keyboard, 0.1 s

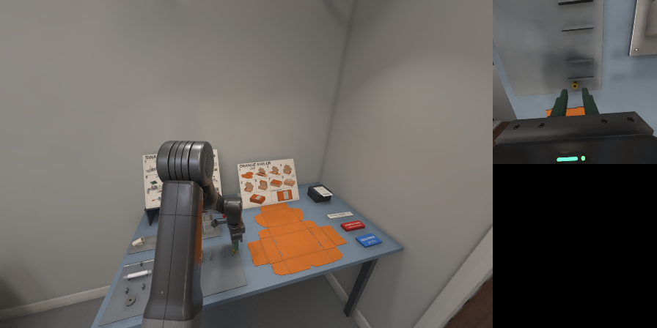R -52 657 556, 0 100 0, -25 0 97, 27. Camera 707, 0 40 92, 100 0 0

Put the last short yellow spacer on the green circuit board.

> f7
